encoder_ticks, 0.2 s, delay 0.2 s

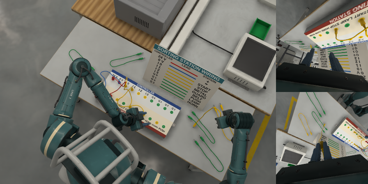R joints 87 65 -63 92 93 -103 -17, 481 -370 363, 14 15 -98, -70 71 1, 10. L joints 97 17 -118 131 33 -59 91, 345 -49 186, 45 -46 -77, 71 70 0, 50. Torso joints 470. Base. Camera 108 -122 1511, 25 13 -96, 49 -87 1
3033,2788,1331,3090,3110,875,1852,10,3146,2238,707,3538,2420,1372,3085,50,470,0,0,2048

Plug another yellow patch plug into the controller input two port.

3057,2784,1372,3053,3162,853,1716,0,3147,2237,707,3538,2420,1371,3085,50,470,0,0,2048
